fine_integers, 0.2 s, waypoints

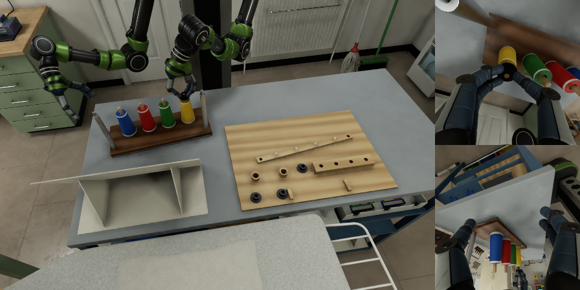R 346 -602 96, 14 39 -91, -94 33 0, 110, tips 0 -65 146, 12 62 147, -12 63 147. L 459 -198 166, 0 0 -100, 23 -97 -1, 14, tips 0 17 145, 12 -15 146, -12 -14 146. Base. Camera 1207 -209 813, -59 10 -80, 21 98 -4
34556,-60210,9564,-15984,22577,3451,11013,0,-6465,14601,1152,6226,14708,-1151,6290,14679,45894,-19841,16619,-31152,-3672,69,1418,0,1701,14521,1151,-1459,14641,-1151,-1396,14628,0,0,0

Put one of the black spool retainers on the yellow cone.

34552,-60206,9564,-15984,22575,3447,11030,0,-6458,14607,1152,6265,14699,-1151,6329,14670,45841,-19827,15735,-31152,-3668,66,2,0,1360,14355,1151,-1138,14543,-1151,-1273,14600,1,2,2
